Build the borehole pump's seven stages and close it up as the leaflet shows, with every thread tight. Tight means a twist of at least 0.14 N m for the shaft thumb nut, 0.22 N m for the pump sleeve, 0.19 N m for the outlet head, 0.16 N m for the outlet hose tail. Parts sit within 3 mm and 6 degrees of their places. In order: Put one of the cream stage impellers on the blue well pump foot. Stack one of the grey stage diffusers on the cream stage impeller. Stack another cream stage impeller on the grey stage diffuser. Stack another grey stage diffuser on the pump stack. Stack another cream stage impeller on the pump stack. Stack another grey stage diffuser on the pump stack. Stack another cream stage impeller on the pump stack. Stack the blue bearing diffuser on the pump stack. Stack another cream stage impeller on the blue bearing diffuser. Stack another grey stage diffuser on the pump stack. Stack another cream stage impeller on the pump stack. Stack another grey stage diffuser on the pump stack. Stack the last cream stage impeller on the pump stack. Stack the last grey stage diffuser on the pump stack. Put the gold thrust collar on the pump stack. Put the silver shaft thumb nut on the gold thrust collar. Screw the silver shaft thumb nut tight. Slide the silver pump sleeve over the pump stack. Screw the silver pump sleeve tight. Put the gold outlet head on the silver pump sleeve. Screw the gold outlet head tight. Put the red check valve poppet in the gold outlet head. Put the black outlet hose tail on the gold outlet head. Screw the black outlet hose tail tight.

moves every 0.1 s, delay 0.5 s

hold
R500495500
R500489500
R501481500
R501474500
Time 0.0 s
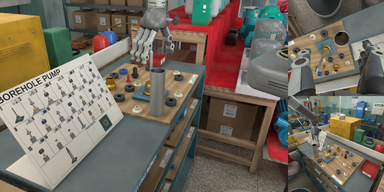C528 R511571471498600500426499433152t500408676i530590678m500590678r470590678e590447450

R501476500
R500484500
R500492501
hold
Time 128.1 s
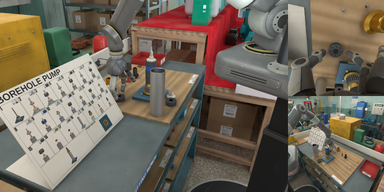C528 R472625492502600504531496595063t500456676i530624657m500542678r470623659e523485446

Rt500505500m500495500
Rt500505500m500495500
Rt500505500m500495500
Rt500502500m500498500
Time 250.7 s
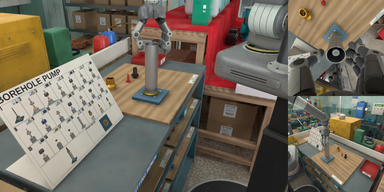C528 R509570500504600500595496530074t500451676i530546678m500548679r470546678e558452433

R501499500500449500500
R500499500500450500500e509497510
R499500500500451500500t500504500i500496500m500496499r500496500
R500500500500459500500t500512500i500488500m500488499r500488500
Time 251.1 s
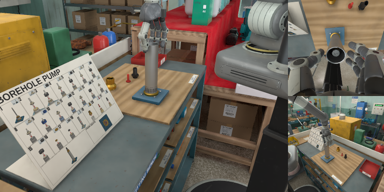C528 R509570501502600503546497589074t500451676i530546678m500547679r470546678e565447442

R500500500500470500500t500512500i500488500m500488500
R500500500500484500500t500512500i500488500m500488500r500488500
Rt500499500i500487500m500493500r500488500
Rt500502500i500493500m500499500r500493501
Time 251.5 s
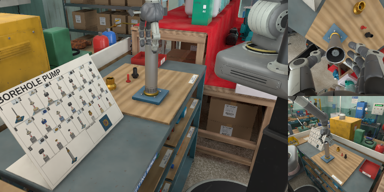C528 R509570502500600504469496595073t500451676i530546678m500547679r470546678e570444448

R500500501t500509498i500500499m500496499r500501500
R500500500500502500500t500517496i500500498m500493498r500500498
R500500500500511500500t500521495i500497498m500490498r500497498
R500499501500522500500
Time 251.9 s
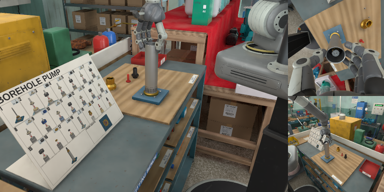C528 R509570501499600503436496577056t500459677i530532678m500537679r470532678e572444451

R499499502500532500500t500519495i500496499m500486497r500496499
R499499502500539500500e492503490
R500499502500542500500m500485497r500496499
R500499501500542500500
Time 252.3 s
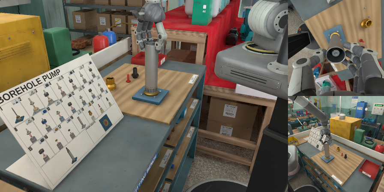C528 R509570501499600503439497579055t500460676i530527677m500538678r470528677e572444451

R500499502500538500500
R501499502500534500500
R501499501500530500500
R501499501500528501500e493504490
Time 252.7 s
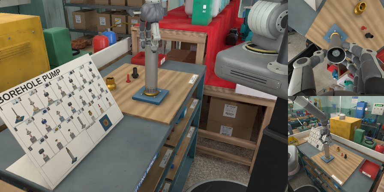C528 R509570501501600504485496599054t500461676i530524676m500539678r470527677e570444448

R501499501500527501500
R501499500499527500500
R501499500499527500500
R502499500500527500500
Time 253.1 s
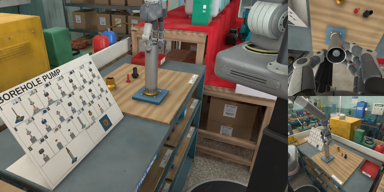C528 R509570501502600503534496594054t500462676i530524676m500539678r470527677e567446444

R502499500500527500500
R501499500500527500500
R501499500500527500500
R502499500500528500500
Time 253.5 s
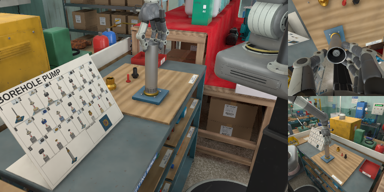C528 R509570501503600502574497568054t500462676i530524676m500539678r470527677e564448440

R501500500500528501500
R502500500499528500500
R502500499499528500500
R501500499500528500500
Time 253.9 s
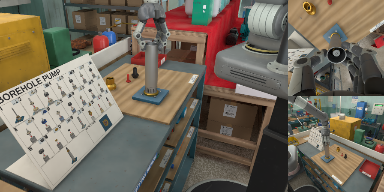C528 R509570500504600501594496533054t500462675i530524676m500539679r470527677e560450435

R501500499500527500500
R501500499500526500500
R501500499500517500500t500517496i500496499m500483496r500499500
hold
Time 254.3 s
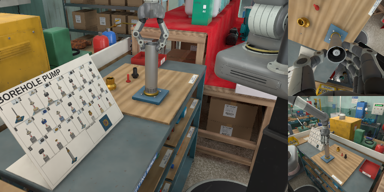C528 R508570500503600499600497492054t500462675i530525676m500539679r470526676e556453430

hold
Rt500515497i500497500m500484497
Rt500507501i500509503m500493500r500509503
Rt500484507i500543506m500515505r500545505
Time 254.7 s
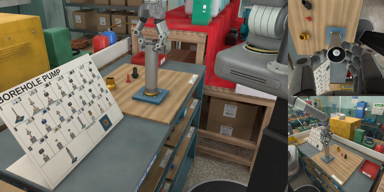C528 R508570500502600498591497459054t500462675i530525676m500539679r470526676e552458425

R501501499t500460505i500578493m500538503r500578493
Rt500450498i500582478m500546498r500581478
Rt500460494m500530495
Rt500480495i500522486m500517495r500522486
Rt500491497i500509493m500508498r500509493
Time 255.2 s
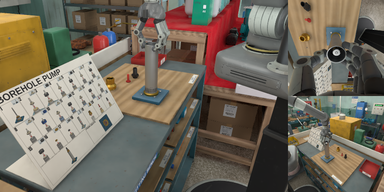C528 R508570500502600498589497455054t500462676i530526677m500539679r470526677e551458424

Rt500495498i500506496r500505496
R500499500
R501493503
R500487507500499500500t500503500m500496500
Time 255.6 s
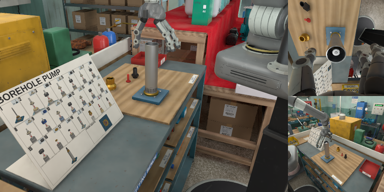C528 R508570500502600498589497454142t500417679i530615665m500582680r470615665e551458424

R495490514500493500500t500504502i500500499m500493503r500499501
R489498522500485500500t500503500i500501499m500498500r500501499
R483509528500476499500t500504499i500502498m500497499
R479518531500468500500t500508499m500494499r500501499
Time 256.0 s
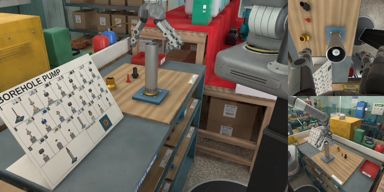C528 R508570500502600498589497454152t500409676i530625657m500591678r470624658e551458424

R476525532500465500500t500510499m500490499
R473528532500465500500t500510499m500489499
R469529528500464501500t500508500m500490500
R467530522500464502500t500506500m500489500
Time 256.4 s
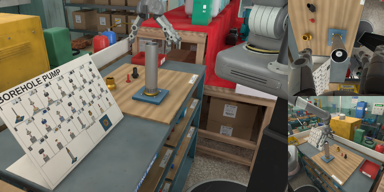C528 R506566506503600498594497465152t500411677i530621660m500586680r470624658e550457430

R465530513501465501500t500506500m500488500
R462530507501465501500t500507500m500489500
R459530500501464501500t500508500m500488500
R459529495501464502500t500508500m500488500
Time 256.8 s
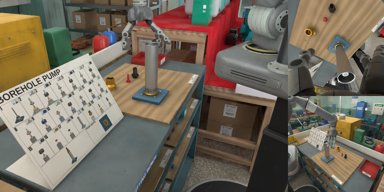C528 R496577520505600499599495516130t500422676i530621660m500575678r470625657e539464446

R461529492500465502500t500509500m500488500
R465528492500467501500t500509500m500488500e486525509
R471528493501476501500t500509500m500489500
R477528493501486501500t500509500m500495500
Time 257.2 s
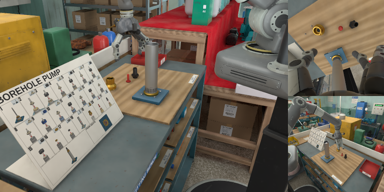C528 R481590527505600502575495566109t500429676i530621660m500561678r470625657e530474458

R487522496500494501500t500509500m500496500
R495515499t500509500
R499507500t500511500
Rt500501499m500496499
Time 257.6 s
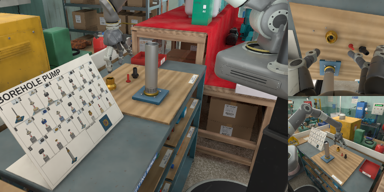C528 R464603525503600504531496595085t500438676i530621660m500547678r470625657e524486464

Rt500506499i500501499m500488498r500496504
Rt500505500i500503497m500501500r500500501
Rt500505500
Rt500503500i500505496m500506501
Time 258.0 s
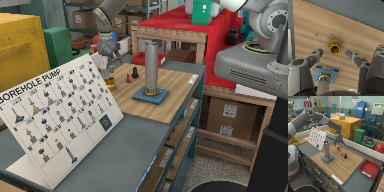C528 R457612524503600504518495598069t500448676i530621660m500540678r470625657e520494466

Rr500501499
R500501500
Ri500501499
R500505500
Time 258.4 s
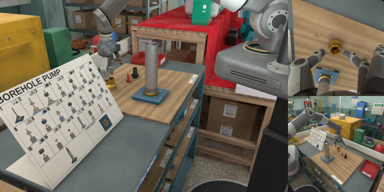C528 R457613524502600504518495598055t500455676i530620661m500533677r470624658e520494466

R501509500r500502498
R501513499
R500515499
R500513499
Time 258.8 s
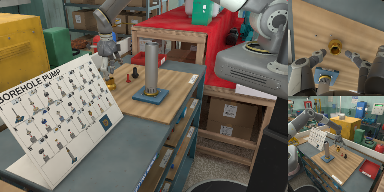C528 R457613524502600504518495598058t500457676i530624657m500539678r470623658e520494466

R500508500
R500503501
Rt500504500m500496500r500502498
Rt500505500m500495500
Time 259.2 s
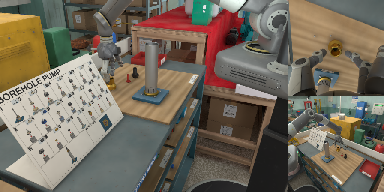C528 R457617524502600504518495598058t500458676i530625657m500539678r470623659e519496466

R501499500500499500500t500505500m500495500
Rt500505500m500495500
Rt500505500m500495500
R500500500t500505500m500495500
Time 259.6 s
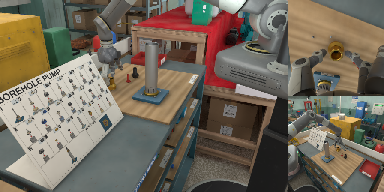C528 R457621523502600504518496598058t500458676i530625657m500539678r470623659e518498467

Rt500505500m500495500
Rt500505500m500500499
Rt500504499i500499501m500493498r500502498
Rt500512496i500496504m500479493r500499501
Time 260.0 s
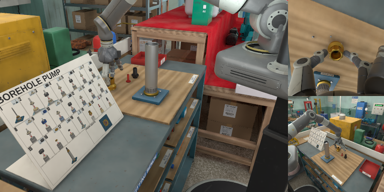C528 R457621523502600504517495598048t500462676i530625657m500533678r470622660e518498467

Rt500520493i500493506m500467487r500496504
Rt500522492i500491507m500465486r500493506
Rt500522492i500491507m500465486r500492506
Ri500494504r500492506
Ri500497502r500493505
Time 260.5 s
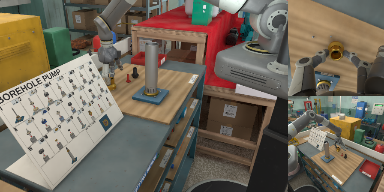C528 R457621523502600504518495598041t500467676i530624657m500531678r470622660e518498467

Rr500494504
R500498500
hold
Rr500497501
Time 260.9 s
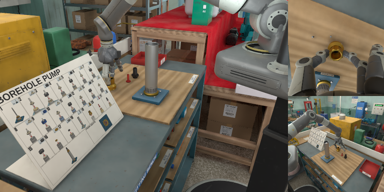C528 R457621523502600504518495598037t500469675i530612668m500529677r470615665e518498467

hold
Ri500502498r500496502
R500497500r500494503
R500493500
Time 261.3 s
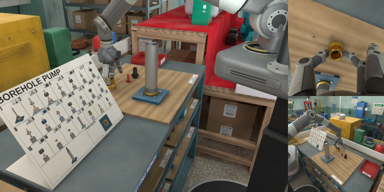C528 R457621523502600504518495598037t500469675i530605672m500529677r470605672e518498467

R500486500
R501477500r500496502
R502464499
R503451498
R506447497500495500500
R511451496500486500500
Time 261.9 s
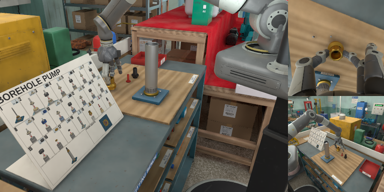C528 R457620523502600504518496598037t500469675i530602674m500529677r470599674e518498467

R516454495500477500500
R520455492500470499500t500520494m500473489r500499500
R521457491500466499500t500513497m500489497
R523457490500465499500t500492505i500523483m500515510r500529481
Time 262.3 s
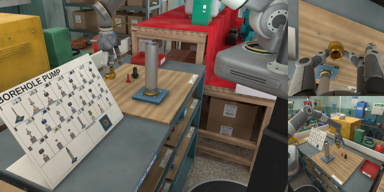C528 R458603523501600505516495599037t500469675i530602674m500529677r470596676e522489465

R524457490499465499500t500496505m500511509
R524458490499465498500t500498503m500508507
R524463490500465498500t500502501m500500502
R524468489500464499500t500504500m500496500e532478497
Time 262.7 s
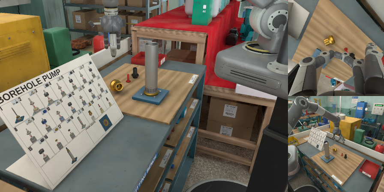C528 R465582520499600506479494598000t500484671i530602674m500502668r470595676e533472463

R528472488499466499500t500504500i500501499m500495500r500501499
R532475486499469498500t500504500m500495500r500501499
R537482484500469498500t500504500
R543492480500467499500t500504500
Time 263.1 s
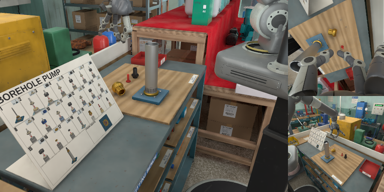C528 R475563517496600505431494573009t500481675i530623659m500513678r470623658e550457463

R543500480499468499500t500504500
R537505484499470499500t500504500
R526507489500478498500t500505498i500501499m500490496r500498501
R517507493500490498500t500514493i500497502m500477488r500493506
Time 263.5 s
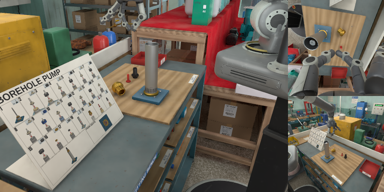C528 R487551511495600503405494530000t500485675i530623658m500508678r470624657e566447461

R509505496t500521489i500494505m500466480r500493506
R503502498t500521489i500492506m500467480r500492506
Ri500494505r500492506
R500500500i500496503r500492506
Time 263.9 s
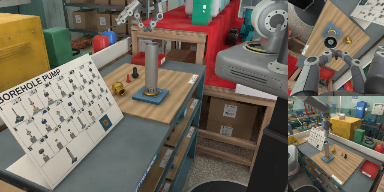C528 R504551503494600500402494483000t500488676i530623659m500508679r470624657e583440458

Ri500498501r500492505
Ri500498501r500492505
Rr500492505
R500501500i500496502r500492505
